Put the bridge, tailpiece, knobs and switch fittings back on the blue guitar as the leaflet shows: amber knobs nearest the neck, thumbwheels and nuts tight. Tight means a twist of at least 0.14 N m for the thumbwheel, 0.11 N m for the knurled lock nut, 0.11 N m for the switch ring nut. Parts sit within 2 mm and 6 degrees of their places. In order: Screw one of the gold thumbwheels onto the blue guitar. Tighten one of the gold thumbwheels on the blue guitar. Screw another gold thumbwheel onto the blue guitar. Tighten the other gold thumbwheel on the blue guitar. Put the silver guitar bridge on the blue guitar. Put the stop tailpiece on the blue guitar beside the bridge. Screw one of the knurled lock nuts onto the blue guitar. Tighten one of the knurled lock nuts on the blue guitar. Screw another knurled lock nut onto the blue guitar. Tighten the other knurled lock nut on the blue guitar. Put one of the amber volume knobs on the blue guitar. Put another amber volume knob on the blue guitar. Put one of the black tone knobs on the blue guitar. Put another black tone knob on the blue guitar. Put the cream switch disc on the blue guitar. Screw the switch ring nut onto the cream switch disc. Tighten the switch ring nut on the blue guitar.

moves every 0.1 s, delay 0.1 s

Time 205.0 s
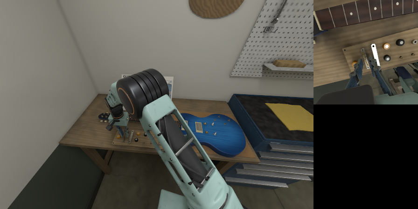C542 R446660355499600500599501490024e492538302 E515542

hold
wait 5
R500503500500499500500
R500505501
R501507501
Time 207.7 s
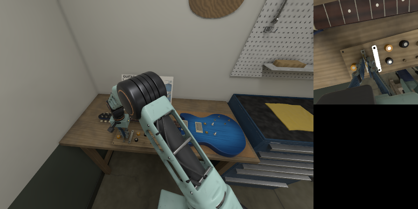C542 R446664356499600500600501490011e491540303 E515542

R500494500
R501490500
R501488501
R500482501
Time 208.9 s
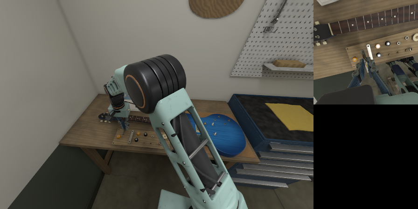C542 R453641356499600501599501490011e500527296 E515542

R532493503
R534497502
R535499502499501499500
R537499501
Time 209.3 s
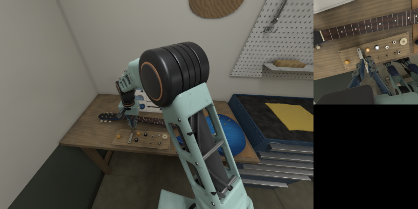C542 R468639357499600500599501489011e508522294 E515542

R539499501
R541498503500501500500
R544498506
R544498507
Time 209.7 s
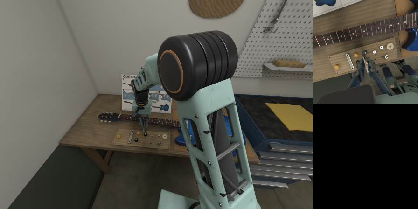C542 R486638358499600500599501488011e516518293 E515542

R544498506500501499500
R544498504
R545498501
R545498501500501500500
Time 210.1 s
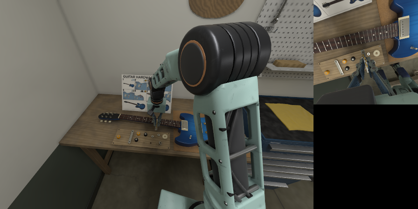C542 R505637360499600501599501487011e524515292 E515542

R545498503
R545499504500501499500
R545500504500501499500
R545501504
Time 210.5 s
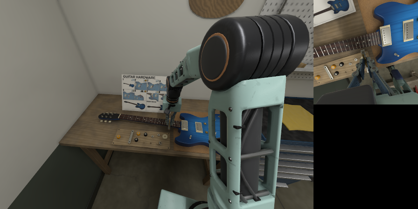C542 R525637361499600501599501486011e531514291 E515542

R545501505500501500500
R544502504
R542502504500501499500
R540501504
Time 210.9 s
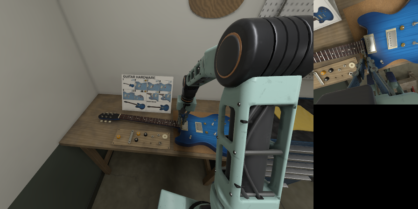C542 R544638363499600500599501484011e538515293 E515542

R539501504
R538501503500501500500
R537501502e510504505
R536499502
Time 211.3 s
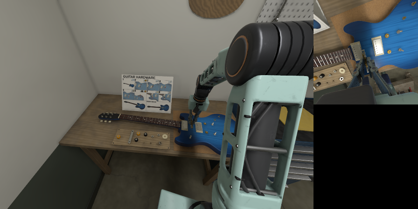C542 R560638364499600500599501483011e543516296 E515542

R533498502
R531500502501501499500
R530503503
R529506502
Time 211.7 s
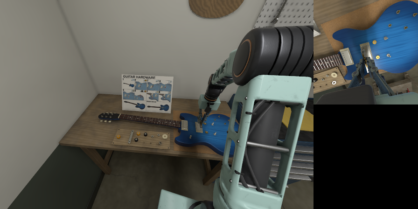C542 R574638365500600501598500483011e548518298 E515542

R527508502500501500500
R522513501
R516516501
R508521500
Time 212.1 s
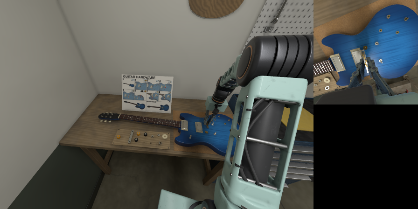C542 R584644365499600501598501482011e554522302 E515542

R502521500
R499514500
hold
hold
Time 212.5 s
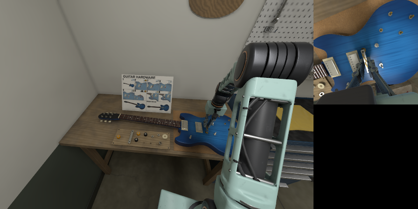C542 R584650365500600501598500482011e555524304 E515542

hold
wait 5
R501501500
R501502500
R501502500
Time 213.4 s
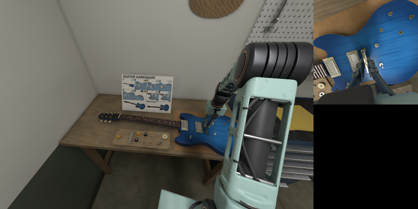C542 R585650365500600501598500482011e555524304 E515542

R501501500
hold
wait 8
R500500501
hold
